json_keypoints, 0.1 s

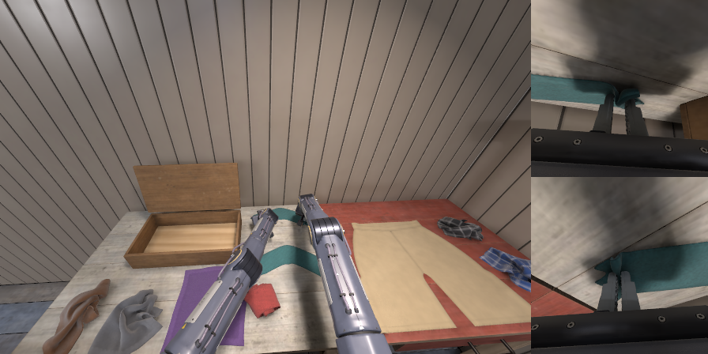R 754 -298 17, 33 -20 -92, 52 86 0, 5. L 781 -21 18, 66 21 -72, -31 95 0, 15. Base. Camera 62 -8 796, 83 -6 -56, -8 -100 0
{"right": {"points": [715.2, -274.7, 127.8, 747.9, -308.9, 16.9, 760.7, -287.6, 16.9]}, "left": {"points": [702.1, -46.5, 104.3, 775.7, -4.5, 17.6, 786.3, -37.5, 17.5]}, "base": [0.0, 0.0, 0.000]}

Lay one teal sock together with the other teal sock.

{"right": {"points": [717.6, -271.3, 124.7, 749.2, -306.3, 13.6, 763.1, -283.4, 13.5]}, "left": {"points": [704.2, -48.7, 101.3, 777.8, -11.0, 13.4, 786.1, -36.9, 13.4]}, "base": [0.0, -0.1, 0.000]}
